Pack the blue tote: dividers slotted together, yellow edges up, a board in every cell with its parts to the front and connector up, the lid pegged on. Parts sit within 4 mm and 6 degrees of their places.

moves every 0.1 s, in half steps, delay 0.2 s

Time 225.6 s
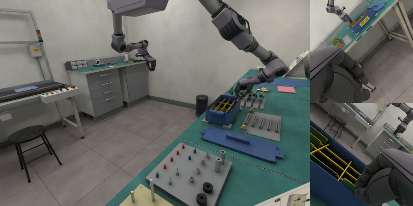C521 R621581465483598513419479555000t515543623i521554625m505553625r488543556l472540551e590488448 L488557614510599498431509572008t515465624i521442625m505442625r489460566l473462559e431499567

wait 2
R501502499
R503502497
hold
Rt505531483i498481490
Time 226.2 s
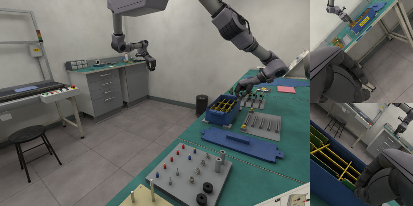C521 R621581465483598513419479555000t515543623i521554625m505553625r488543556l472540551e590488448 L488557614510599498431509572008t515465624i521442625m505442625r489460566l473462559e431499567

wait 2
Rt502516493i499490496m500492496
Rt501500500i500500501m500499500
Rt500499500i500501500m500501500
hold
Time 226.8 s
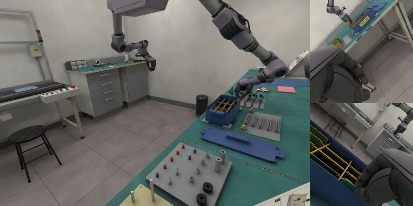C521 R621581465483598513419479555000t514543623i521554625m505553625r488543556l472540551e591487450 L488557614510599498431509572008t515465624i521442625m505442625r489460566l473462559e431499567

R499500499t500500499i500501499m500501499
hold
Rt500496500i500504500m500504500
Rt500496500i500504500m500505500
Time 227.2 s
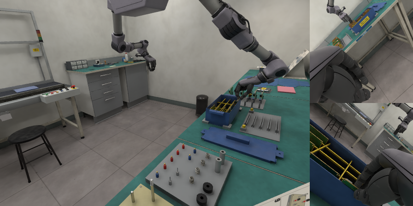C521 R621581464483598513419479555000t515541624i521556625m505555625r488543556l472540551e591487449 L488557614510599498431509572008t515465624i521442625m505442625r489460566l473462559e431499567

Ri500503500m500503500
Rt500497500i500501500r500498504l500499503
Rr500497506l501498505
Rt500498501m500500501r500497507l501498506
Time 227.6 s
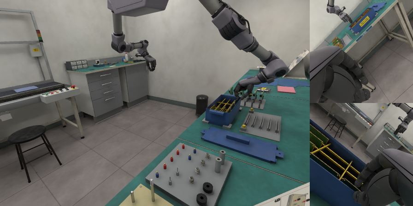C521 R621581464483598513419479555007t515537624i522560625m505559625r488543556l472540551e591487448 L488557614510599498431509572008t515465624i521442625m505442625r489460566l473462559e431499567

Rr500499505l500499505
Rr500500504
Rl500500502
R503496500r500500502
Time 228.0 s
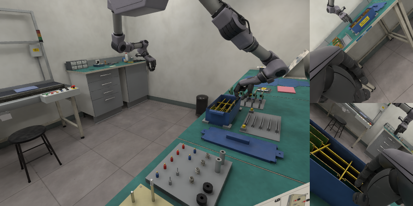C521 R621581464483598513419479555010t514534624i522560625m505559625r489540563l473538558e591487448 L488557614510599498431509572008t515465624i521442625m505442625r489460566l473462559e431499567

R503488500
R501478499t501500500
R497466500500502500500
R497464506500510500500
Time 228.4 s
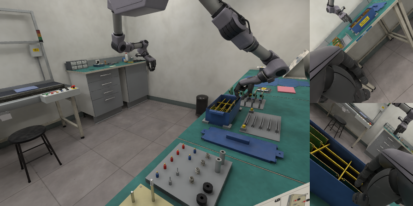C521 R622580465483598513419479555010t514534625i522560625m505559626r489540566l473538559e590488446 L489557615510599498431509572008t515465624i521442625m505442625r489460566l473462559e431499567

R500472511499518501500
R502482516499528501500
R503486520497534500500
R500490517497536500500t500499500m500501500
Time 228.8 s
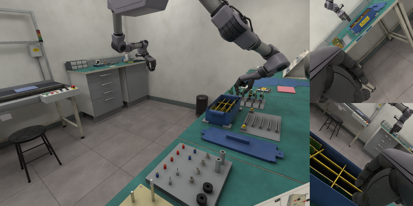C521 R622574465484598513423480560010t515534625i522560625m505559626r489540566l473538559e585489433 L488557614510599497431509572008t515465624i521442625m505442625r489460566l473462559e431499567

R502492518499538499500
R503492520499538499500
R503492520497536500500
R502492521497536500500i500501500
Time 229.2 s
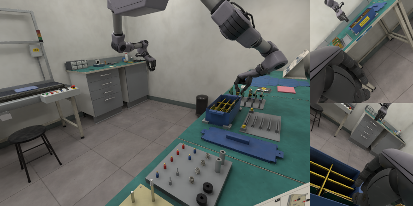C521 R622571469488598514440481578011t515534625i522560625m505560626r489540566l473538559e581487422 L488557614510599497431509572008t515465624i521442625m505442625r489460566l473462559e431499567

R502492521497538497500
R500490520497536497500
R500492520497536500500
R502492521497538500500
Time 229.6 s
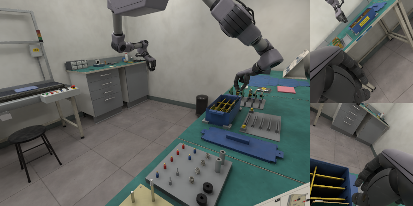C521 R623569474492599514462484591012t515533625i522560625m505560626r489540566l473538559e578485414 L488557614510599497431509572008t515465624i521442625m505442625r489460566l473462559e431499567

R502494521499538499500
R500492520497536497500
R500492520496536499500
R502492521497536500500
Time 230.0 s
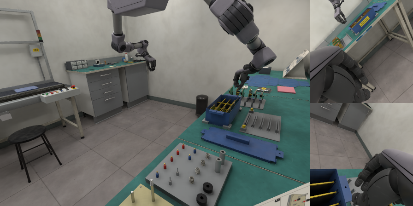C521 R623568478495599513487486598012t515533625i522561625m505560626r489540566l473538559e574483408 L488557614510599497431509572008t515465624i521442625m505442625r489460566l473462559e431499567

R502492521497536500500
R502492521497536500500m500501500
R502492521499536499500
R503494523499536499500
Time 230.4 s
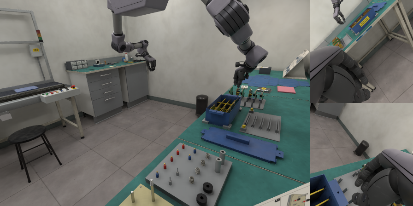C521 R624566482498599511513489599012t515533625i522561625m505560626r489540566l473538559e569484406 L489557614510599497431509572008t515465624i521442625m505442625r489460566l473462559e431499567

R502494524496536499500
R503494523496536499500
R502494521497538500500
R500494520499538499500t500499500
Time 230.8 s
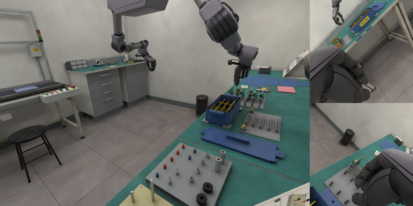C521 R624565486501600509537491592012t515534624i522561625m505561626r489540566l473538559e561490407 L488557614510599498431509572008t515465624i521442625m505442625r489460566l473462559e431499567

R500492523499536499500
R502492521497536500500
R503492520497536500500
R502492521497538500500
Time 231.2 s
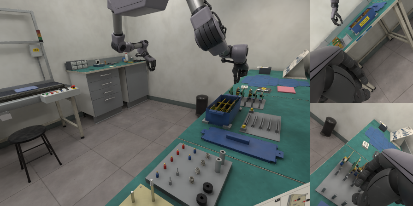C521 R625563491503600507560492579013t515533625i522561625m505561626r489540566l473538559e552497413 L488557614510599498431509572008t515465624i521442625m505442625r489460566l473462559e431499567

R502494521499538499500
R502494521499538499500
R503494520497536500500
R503492523499536501500
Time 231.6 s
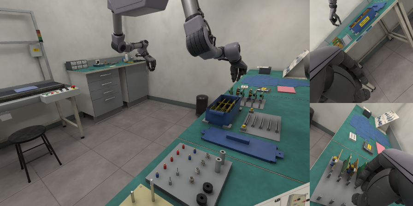C521 R625561495505600505579493561013t515533625i522561625m505561626r489540566l473538559e545502422 L488557614510599498431509572008t515465624i521442625m505442625r489460566l473462559e431499567

R503494523500536500500
R503494523499538499500
R503494520497536500500
R503492520500536500500
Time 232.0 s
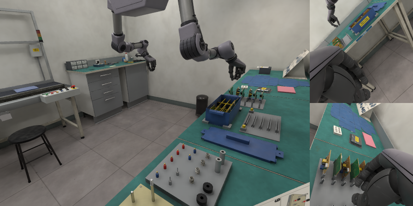C521 R626560499505600503592494539013t515533625i522561625m505561626r489540566l473538559e541507433 L489557614510599498431509572008t515465624i521442625m505442625r489460566l473462559e431499567

R505494521500536500500
R503494523500536500500
R503494523499536501500
R503492520499536501500
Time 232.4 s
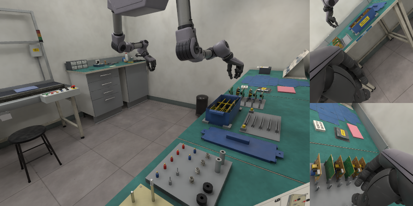C521 R627558503506600502599494514013t515533625i522561625m505561626r489540566l473538559e538509445 L488557614510599498431509572008t515465624i521442625m505442625r489460566l473462559e431499567

R503494520499536499500
R505494521499538499500
R503494523499538501500
R505492521499536501500
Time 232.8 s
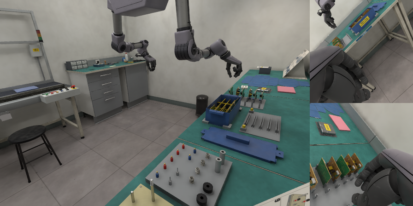C521 R628557507506600500599494488013t515533625i522561625m505561626r489540566l473538559e538510457 L489557614510599498431509572008t515465624i521442625m505442625r489460566l473462559e431499567

R505494521500536500500
R503494520500536500500
R503494520499534501500
R503494517499528501500
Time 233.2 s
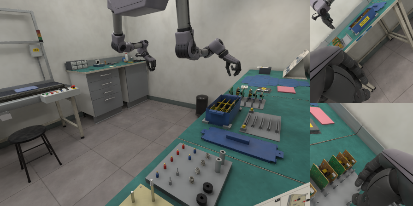C521 R628556512505600498592495462013t515533625i522561625m505561626r489540566l473538559e541509468 L489557614510599498431509572008t515465624i521442625m505442625r489460566l473462559e431499567

R502496513500520500500
R500498506500512500500
hold
hold
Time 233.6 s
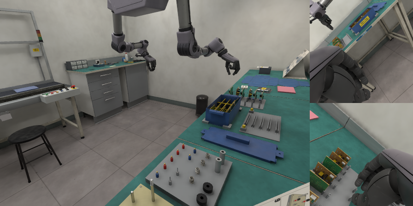C521 R629555515504600497583495444013t515533625i522561625m505561626r489540566l473538559e545507476 L489557614510599498431509572008t515465624i521442625m505442625r489460566l473462559e431499567

hold
R501506499 L500504500
R501518499e500516500 L500516500e500516500
R500534500e500534500 L500534500e500534500
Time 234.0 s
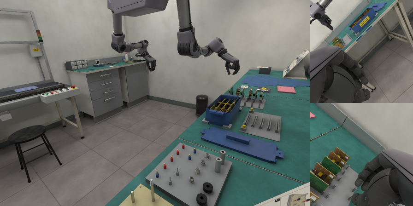C521 R629555515504600497582495442013t515533625i522561625m505561626r489540566l473538559e545507477 L488557614510599498431509572008t515465624i521442625m505442625r489460566l473462559e431499567

R499548499e500546500 L500550500e501546499
R500552500e500544500 L500552500e504546498
R500548500e500544500 L500548500e503544500
R500542500e500542500 L500544500e500542500
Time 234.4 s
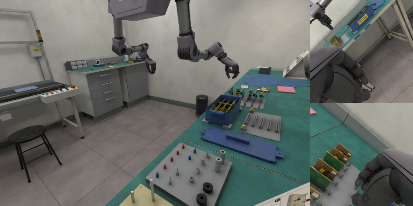C521 R629563515504600497582495442013t515533625i522561625m505561626r489540566l473538559e545512477 L488565614510599497431509572008t515465624i521442625m505442625r489460566l473462559e431505567

R500544500e500544500 L500544500e500544500
R500536500e500544500 L500536500e496544502
R500520500e500534500 L500520500e493532502
hold
